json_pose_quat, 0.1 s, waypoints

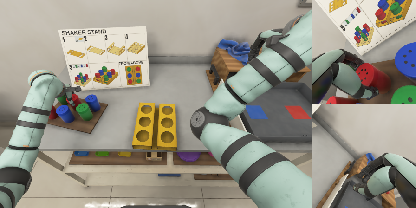R 513 -291 1133, 14 -1 -99, 99 -5 14, 12, tips 13 27 104, 17 52 106, 3 52 105. L 579 379 890, 0 0 -100, -91 -42 0, 42, tips 12 -11 105, 18 -67 106, 4 -66 105. Base. Head 0 42. Camera 141 1 1368, 65 0 -76, 0 -100 0
{"right": {"position": [0.513, -0.291, 1.133], "rotation": [0.051, 0.725, 0.686, 0.045], "gripper": 0.012, "thumb": [0.013, 0.027, 0.104], "index": [0.017, 0.052, 0.106], "middle": [0.003, 0.052, 0.105]}, "left": {"position": [0.579, 0.379, 0.890], "rotation": [0.000, 0.842, -0.539, 0.002], "gripper": 0.042, "thumb": [0.012, -0.011, 0.105], "index": [0.018, -0.067, 0.106], "middle": [0.004, -0.066, 0.105]}, "base": [0.000, 0.000, 0.000], "head": [-0.001, 0.733]}

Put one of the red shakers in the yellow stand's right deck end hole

{"right": {"rotation": [0.054, 0.725, 0.685, 0.046], "gripper": 0.014, "thumb": [0.014, 0.025, 0.104], "index": [0.017, 0.052, 0.105], "middle": [0.004, 0.053, 0.105]}, "left": {"position": [0.579, 0.379, 0.892], "rotation": [0.001, 0.838, -0.545, -0.001], "gripper": 0.024, "thumb": [0.017, -0.054, 0.089], "index": [0.017, -0.040, 0.098], "middle": [0.004, -0.053, 0.101]}, "base": [0.001, 0.000, 0.000], "head": [-0.011, 0.726]}
